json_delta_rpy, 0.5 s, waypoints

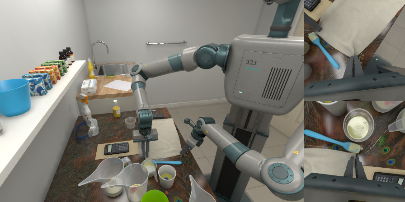R 339 -436 815, 1 0 -100, 68 -74 1, 9. L 200 -266 816, -2 -37 -93, -100 5 0, 4. Camera 862 -38 1508, -73 -50 -46, -56 83 0

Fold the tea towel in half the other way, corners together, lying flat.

{"right": {"position": {"x": -3.2, "y": 3.3, "z": 2.9}, "rotation": {"roll": 0.2, "pitch": 0.5, "yaw": 0.0}}, "left": {"position": {"x": 3.0, "y": 0.0, "z": 1.7}, "rotation": {"roll": 0.2, "pitch": 0.0, "yaw": -0.1}, "grip": 0.05}}
